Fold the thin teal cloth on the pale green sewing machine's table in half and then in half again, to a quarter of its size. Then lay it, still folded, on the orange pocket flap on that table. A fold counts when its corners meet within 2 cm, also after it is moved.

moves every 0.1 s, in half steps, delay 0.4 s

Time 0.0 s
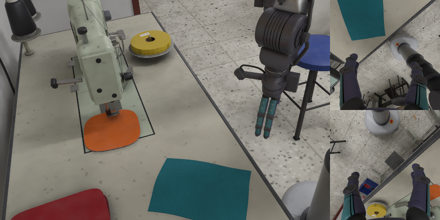C540 R556601436500600500452500412083t500450596i508549597m492549597e596530462 L540605365500600500548500588083t500550596i508451597m492451597e569521389

hold
R500504500 L500504500
R500516500e500518500 L500516500e500518500
R500534500e502534500 L500532500e502536502
R502546500e500546500 L502546500e500546500
R502554500e496548499 L502554500e491546494
R500550500e496546499 L500552500e491544494
R500542500e500542500 L500542500e498542500
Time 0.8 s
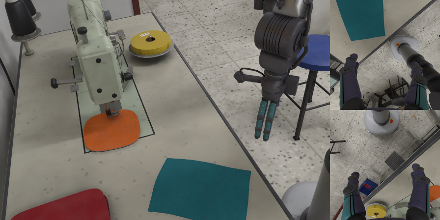C540 R556604436500600500452500412083t500450596i508549597m492549597e596531462 L540608365500600500548500588083t500550596i508451597m492451597e569522388

R500540500e500540500 L500540500e500542500
R500538500e500540500 L500540500e502540500
R500536500e502540502 L500536500e504540501
R500528500e507536503 L500526500e512540508
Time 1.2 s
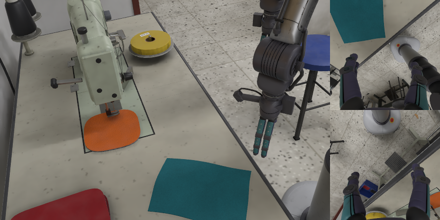C540 R556614435500600500452500412083t500450596i508549597m492549597e595541462 L540619365500600500548500588083t500550596i508451597m492451597e568532388

L500512500
hold
hold
hold
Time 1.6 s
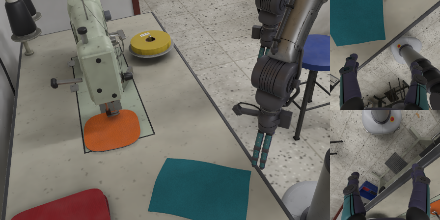C540 R556622436500600500452500412083t500450596i508549597m492549597e596550462 L540627365500600500548500588083t500550596i508451597m492451597e568541388

hold
R498500500500490502500t500502500i500499500m500499500 L498500498500512500500t500498500i500502500m500502500
R492500501501480506500t500505500i500495500m500495500 L491500497500526500500t500495500i500505500m500505500
R486502503500464510500t500508500i500492500m500492500 L481502495500544500500t500495500i500505500m500505500
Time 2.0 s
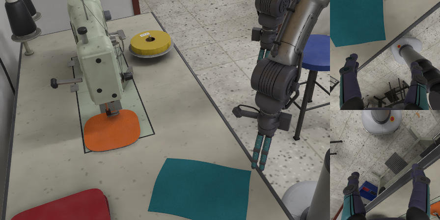C540 R556623436500600500452500412083t500450596i508549597m492549597e596552462 L540628365500600500548500588083t500550596i508451597m492451597e569543389

R480502504501448514500t500510500i500490500m500490500 L474502492500564500500t500495500i500504500m500504500
R474502505502434520500t500510500i500489500m500489500 L468502492500582500500t500496500i500504500m500504500
R471504507502426524500t500508500i500489500m500489500 L462502493500592500500i500502500m500502500
R469506508507422525500t500507500i500489500m500489500 L460504491500598500500t500492501i500507501m500507501
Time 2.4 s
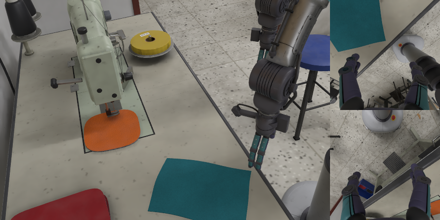C540 R555623436497600500461499408081t500454596i508546597m492546597e596552463 L539628365500600500559500581081t500547596i508454597m492454597e569543387

R469506508509422525500t500505500i500490500m500490500 L459506489502600500500t500501500i500501500m500501500
R469506506513424526500t500505500i500496500m500496500 L461506489502598500500t500499500i500501500m500501500
R469508506515424528500t500506500i500496500m500496500e496520523 L462506491500598502500t500490501i500509501m500509501
R471510507520424529500t500499500e496520521 L462508491500598502500t500501499i500499499m500499499
